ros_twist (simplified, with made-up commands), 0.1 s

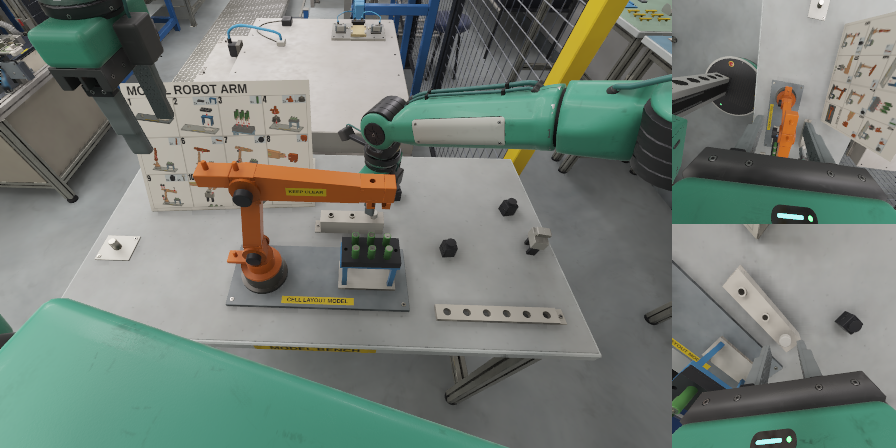R 602 78 95, 0 0 -100, 97 -26 0, 38. L 371 328 402, 0 0 -100, 97 25 0, 58. Base. Head 17 52. Camera 127 24 624, 59 18 -79, 29 -96 0

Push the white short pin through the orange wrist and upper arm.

right_twist: {linear: {x: 0.012, y: -0.006, z: -0.079}, angular: {x: 0.00, y: 0.00, z: 0.00}}
right_gripper: {position: 0.038}
left_twist: {linear: {x: 0.000, y: 0.000, z: 0.000}, angular: {x: 0.00, y: 0.00, z: 0.00}}
left_gripper: {position: 0.058}
cmd_vel: {linear: {x: 0.000, y: 0.000}, angular: {z: 0.00}}
head: {pan: 0.00, tilt: 0.00}
